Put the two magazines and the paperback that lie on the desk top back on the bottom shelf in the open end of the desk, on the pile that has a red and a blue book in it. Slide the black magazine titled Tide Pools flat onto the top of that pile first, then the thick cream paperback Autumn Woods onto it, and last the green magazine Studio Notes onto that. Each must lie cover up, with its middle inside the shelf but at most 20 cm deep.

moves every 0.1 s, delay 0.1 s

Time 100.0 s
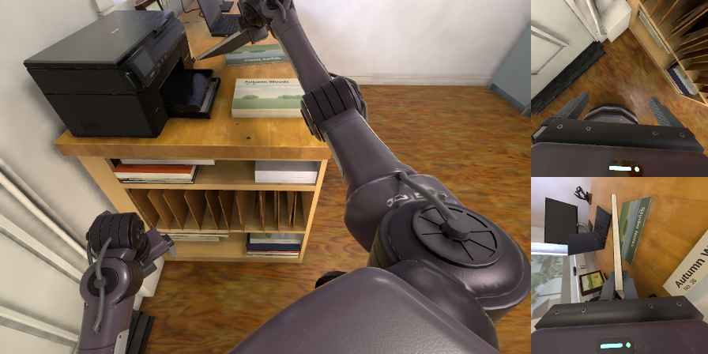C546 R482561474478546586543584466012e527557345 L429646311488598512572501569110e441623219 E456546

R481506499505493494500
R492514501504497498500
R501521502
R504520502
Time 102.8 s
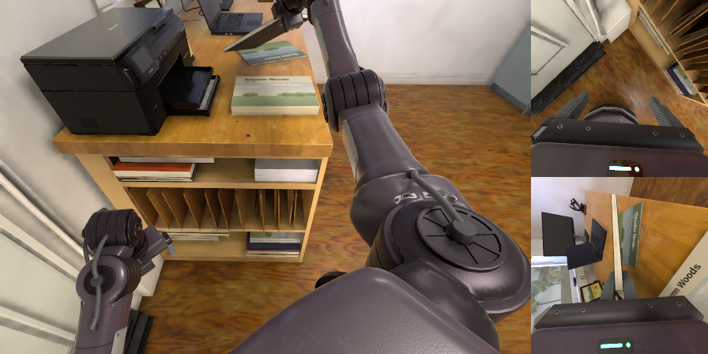C546 R514555477484550585527585455012e538556346 L428644311488599512572501569110e441623220 E456546

R526500502504513514500e504509499 Le501493501
R527504501503512513500e503508500
R527504502502512513500e501505500 Le500503504
R526500502503512514500e501502500
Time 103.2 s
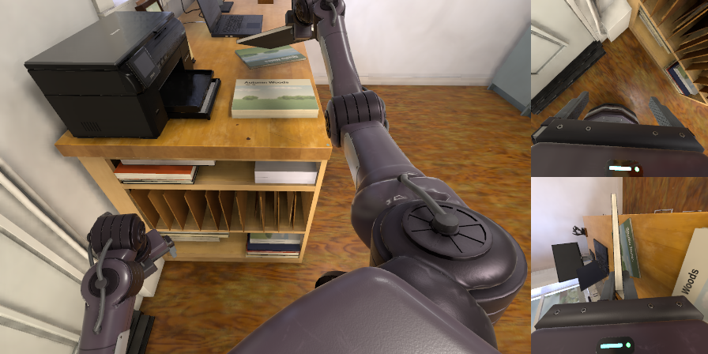C546 R526561479491548588500588452012e540563345 L428647312487598512572501569110e441623219 E456546

R526503502503512513500e501503500 Le499505504
R526501502504512513500
R527503501503513513500
R527500502503513513500
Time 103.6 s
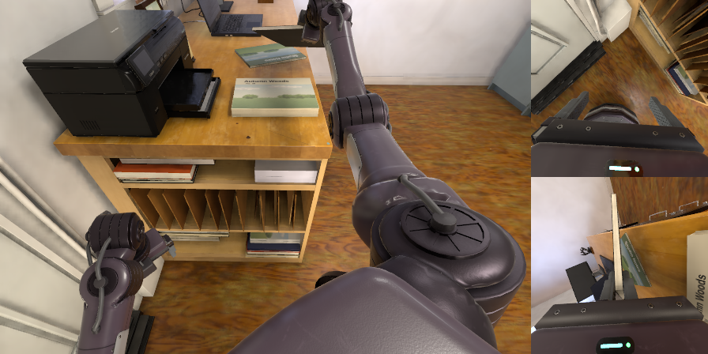C546 R538563480500546589474585455012e542564345 L428645311488598512572501569110e441623219 E456546

R526501501503512513500
R524502501503511512500
R515499500503507507500
hold
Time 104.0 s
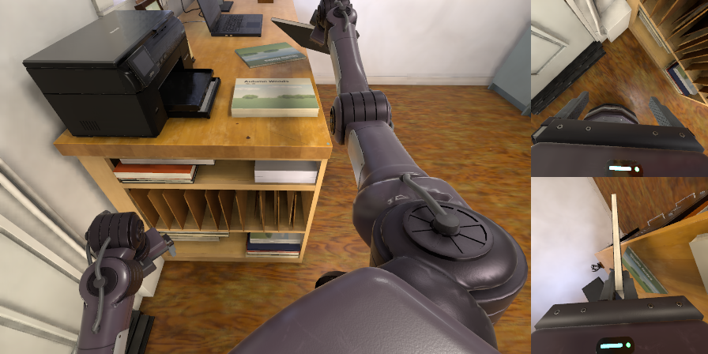C546 R548565482508547588453580461012e542561345 L428645311487598512572501569110e441623219 E456546

hold
hold
R502506499
R504516501503500501500
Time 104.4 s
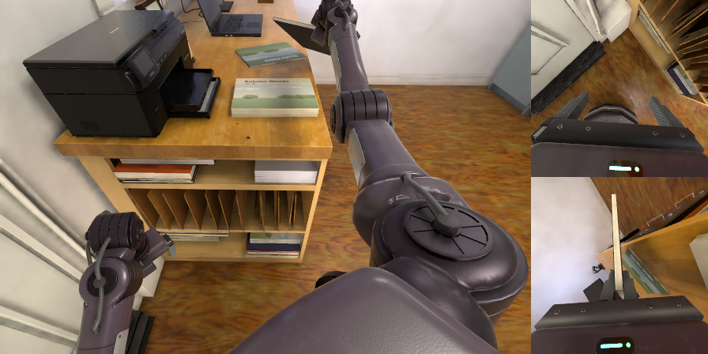C546 R548566482507547588454580461012e542562345 L428645311488598512572501569110e441623220 E456546

R502521501
R498518500503501501500
R493517498
R489516496
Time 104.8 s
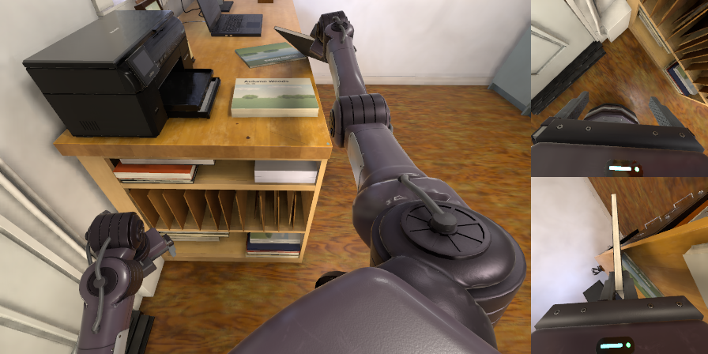C546 R548576484508545589452580464012e542566345 L428645312488598512572501569110e441623220 E456546

R486508491498499501500
R483497485494498503500
R482492481492497504500
R483490480491497504500
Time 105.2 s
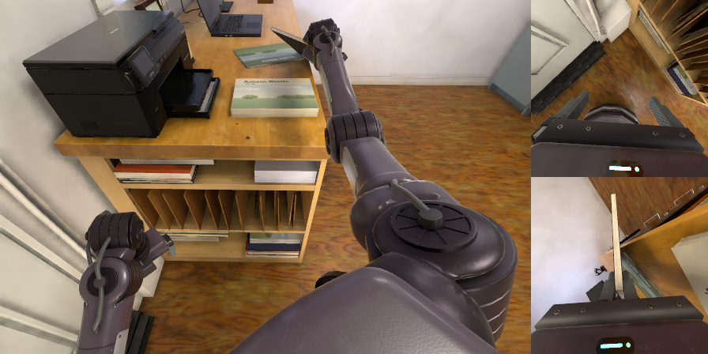C546 R542576480509546588449578464012e541573343 L428646312488598512572501569110e441623220 E456546

R485492480492498504500
R485494480493498503500
R484497480
R484499479
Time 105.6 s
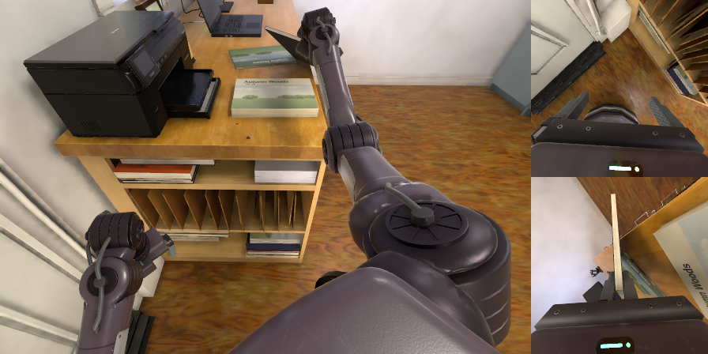C546 R536573472508551586446575461012e540579342 L428646312488598512572501569110e441623220 E456546

R485500478
R487499480e491506500
R498492492e491491505 Le500502503
R509486503
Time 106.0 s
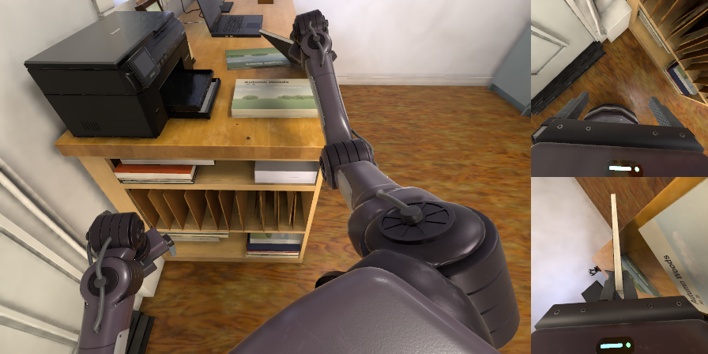C546 R531572467508552585447574459012e539584340 L428646312488598512572501569110e441623220 E456546

R515480507
R513475507
R510468503
R506464500
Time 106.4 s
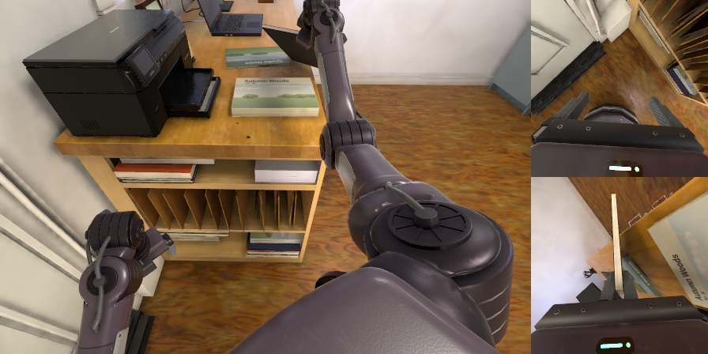C546 R536563469506557582447571454012e539573343 L428645311488598512572501569110e441623219 E456546

R502475498
R501489498
R500496499
hold
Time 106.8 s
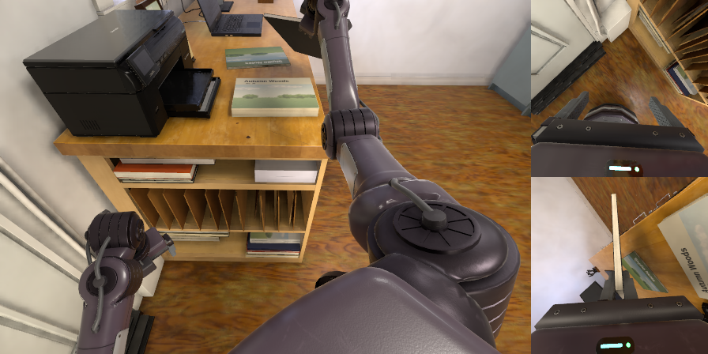C546 R537558469506556582447572455012e539570344 L428645311488598512572501569110e441623220 E456546

hold
hold
R486495499504495495500
R472496500506489489500
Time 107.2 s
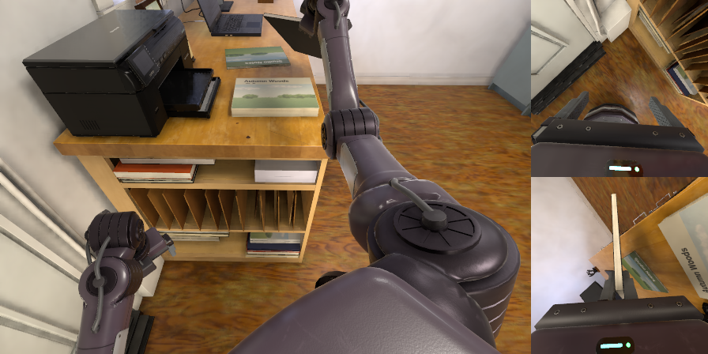C546 R535558470505556583450574454012e538570344 L428645311487598512572501569110e441623220 E456546

R465497500507486487500
R466497500506487487500
R467496500506488487500
R467495500507487488500
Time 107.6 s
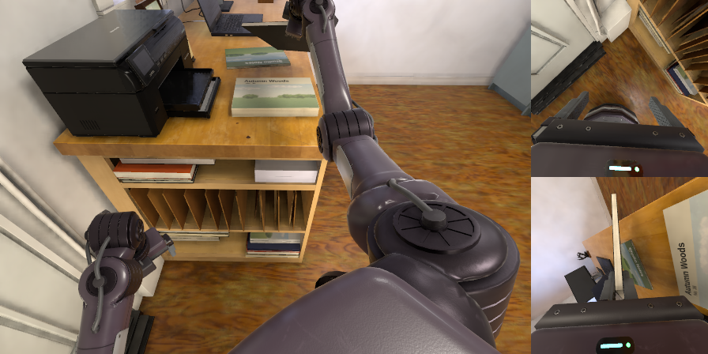C546 R520558471499551586477583450012e536570344 L428645311488598512572501569110e441623220 E456546

R467496500507487488500
R468497499506488488500
R467497499506488487500
R467496499506487488500
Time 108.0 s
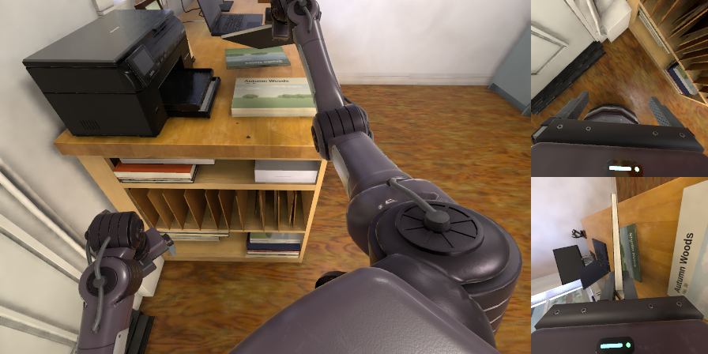C546 R503559472490548587508588453012e534568344 L428645311488598512572501569110e441623220 E456546

R467496499506487488500
R467496499507487488500
R467496499507487488500
R467496499506487488500
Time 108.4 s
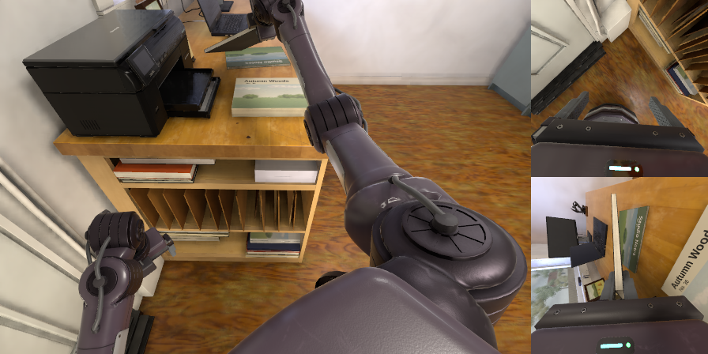C546 R490559473482547587531586460012e529563345 L428645311488598512572501569110e441623220 E456546

R468496499506488488500
R470498499506489490500
R479506500505492494500
R491514502504496497500
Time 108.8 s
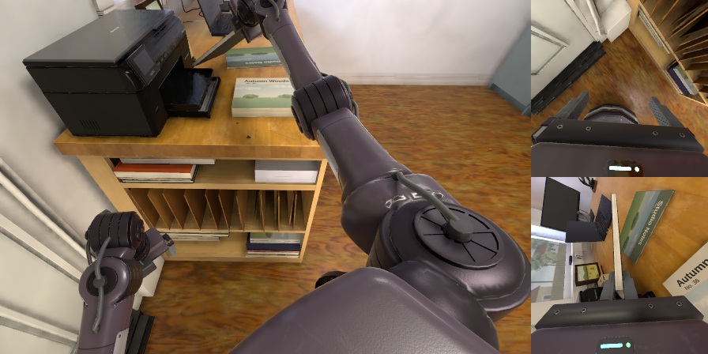C546 R478561474475547585551581470012e523556345 L429645312488598512572501569110e441623220 E456546

R501520503
R504520502
R507519501
R511520500
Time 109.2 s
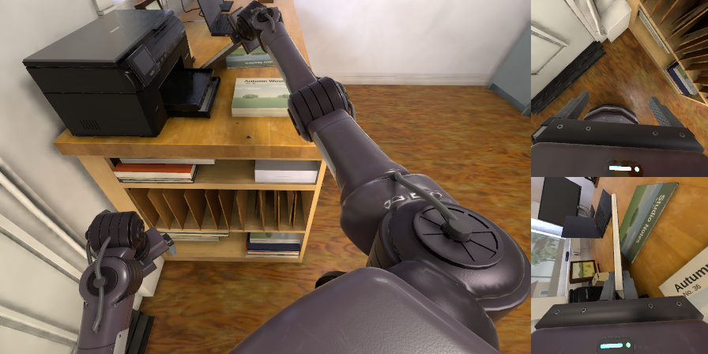C546 R479571477473542587551583475012e524560345 L429645312488598512572501569110e441623220 E456546

R517512496498501497500
R521502491495501494500
R525495488493503493500
R525492487492506492500
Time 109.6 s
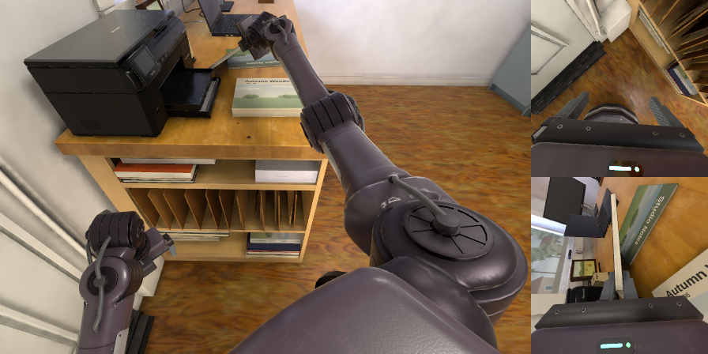C546 R487570474473544585554581475012e531565345 L429645312488598512572501569110e441623220 E456546

R520491487492508492500
R515491486492509492500
R510491485491512493500
R505490486491513495500
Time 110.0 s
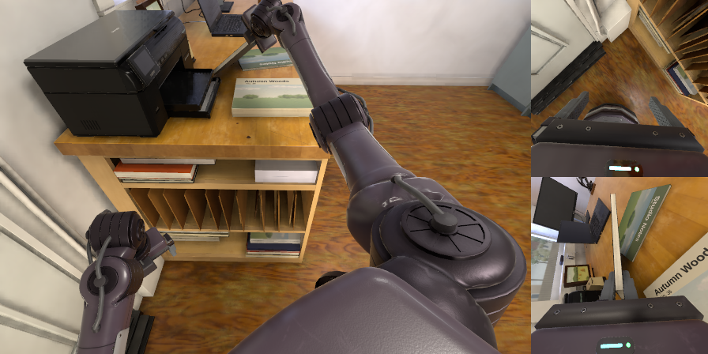C546 R491565470486551585555575463012e533565345 L429645312488598512572501569110e441623220 E456546

R493486493492509496500
R482480501
R483472498497502498500
R491467493499501501500
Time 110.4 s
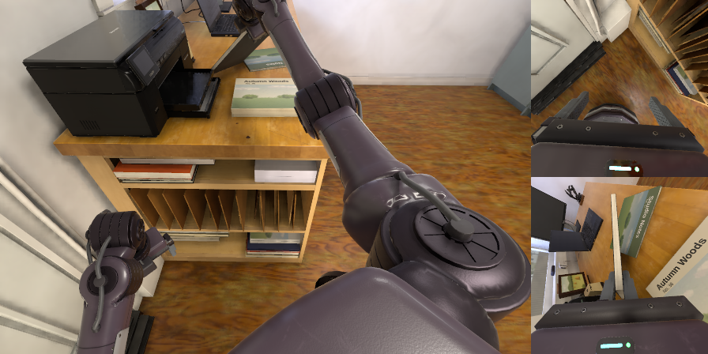C546 R486559470494558581555570454012e523553345 L429645312488598512572501569110e441623220 E456546

R507470495503503507500
R521482499505506511500
R534497505505510513500
R536502507505511514500
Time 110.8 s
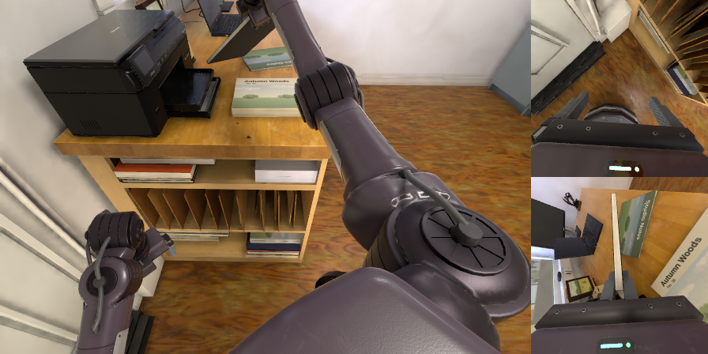C546 R494553470494557582540577450012e527553346 L428645312487598512572501569110e441623220 E456546

R537502507505511514500
R537502506505511514500
R537502506505511514500
R537504506505511514500
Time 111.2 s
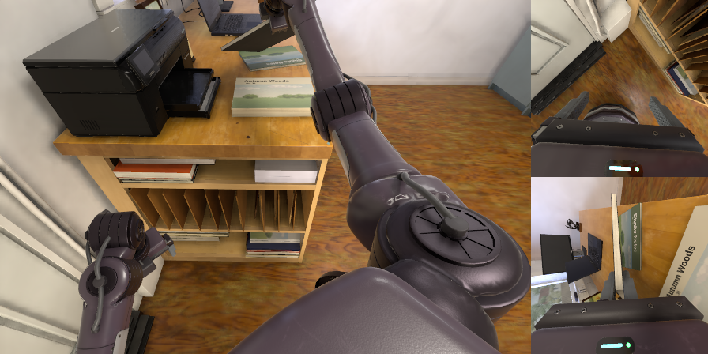C546 R510556474497553585515584448012e534560346 L428645311488598512572501569110e441623220 E456546

R537504506505511514500
R538504506504511514500
R537503506504511514500e503500500
R538503506505511514500e503500500 Le500499502
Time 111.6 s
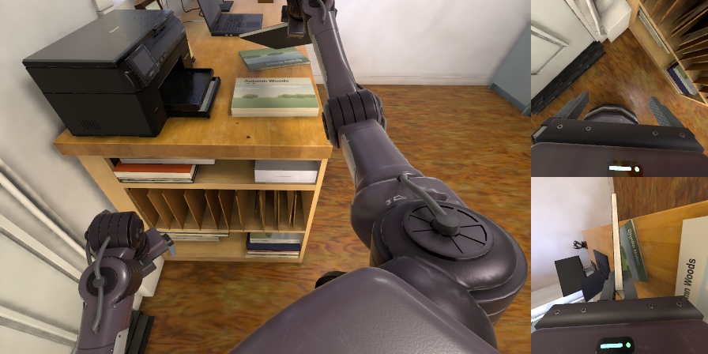C546 R529562478501550587484586451012e539565345 L428647311488598512572501569110e441624219 E456546

R537504505506511514500e505499501
R538506505505511514500e505496501 Le499504504
R536502505505511514500e504490502
R534504504505510513500e503489502 Le499504503
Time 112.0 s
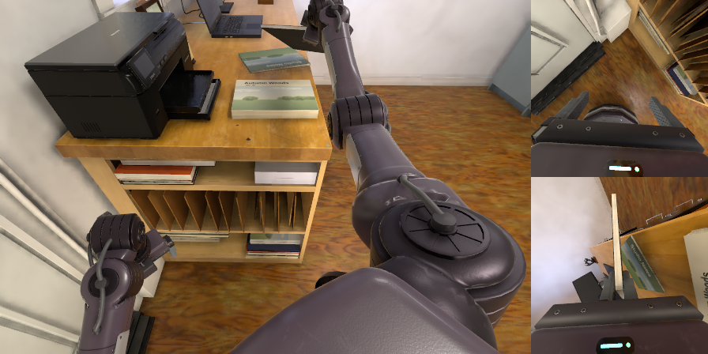C546 R544566481505549587461582457012e542563345 L428647311488598512572501569110e441623219 E456546

R521498502505506508500
R507498498504502502500
hold
R498495497
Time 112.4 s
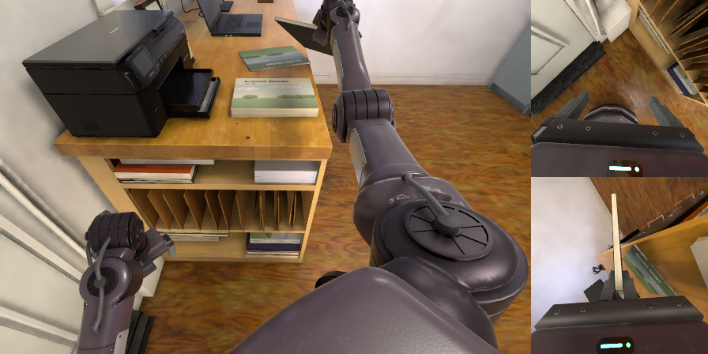C546 R549565482507547588453579461012e543561345 L428645311488598512572501569110e441623219 E456546

R499498498
R500506500
R500516501504500500500
R497521501
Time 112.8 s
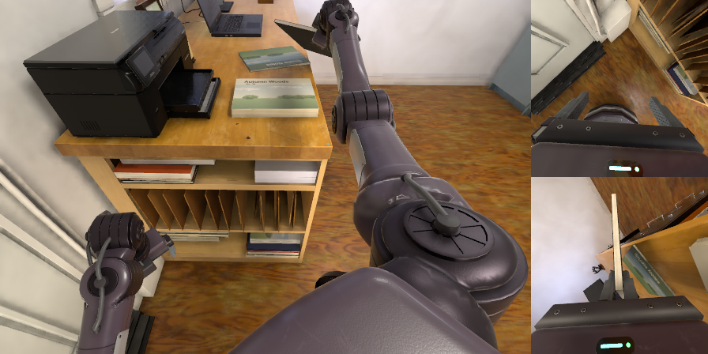C546 R549570483507547588453580461012e543563345 L428646311488598512572501569110e441623219 E456546

R495520501
R492517499
R490516496
R486508491498500501500
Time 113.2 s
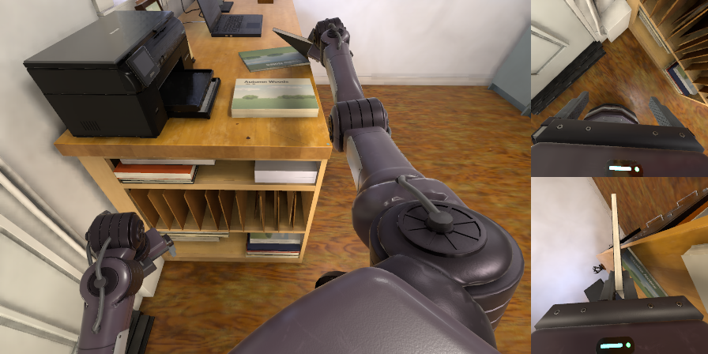C546 R546578484509542590453582466012e541568344 L428646312488598512572501569110e441623220 E456546

R482498485493499503500
R480492480491497503500
R481492479491496503500
R482494479492497504500
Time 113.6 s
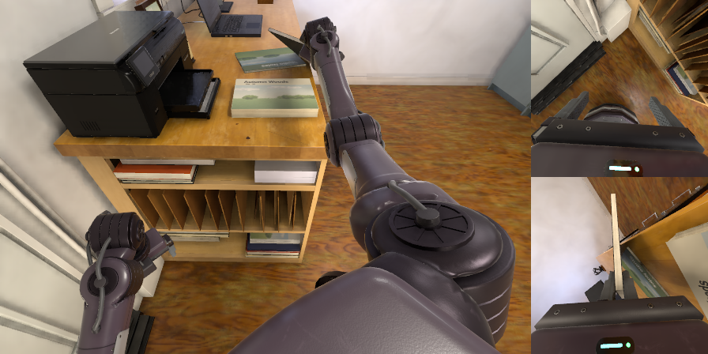C546 R539575478509547588449578463012e541575343 L428646312488598512572501569110e441623220 E456546

R483496479493498503500
R483498479
R486499480
R498494491
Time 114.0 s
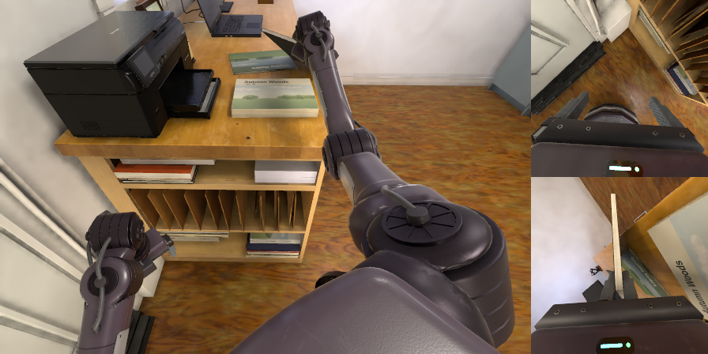C546 R532574470508549587448576461012e541582340 L428646312488598512572501569110e441623220 E456546

R510486503
R515480508
R514476507
R511470504
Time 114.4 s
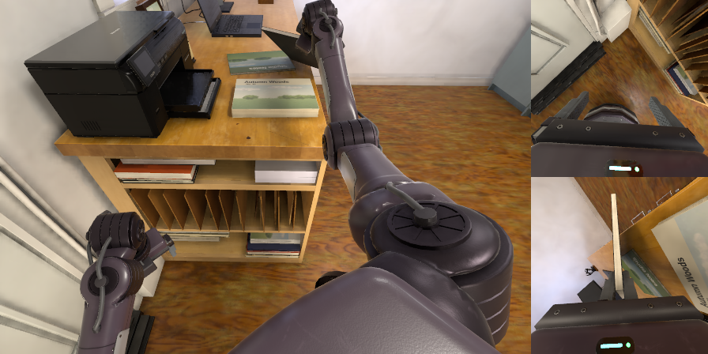C546 R537568473505555583448573455012e540572343 L428646312488598512572501569110e441623220 E456546

R507464500
R502472497
R500486497505500501500
hold
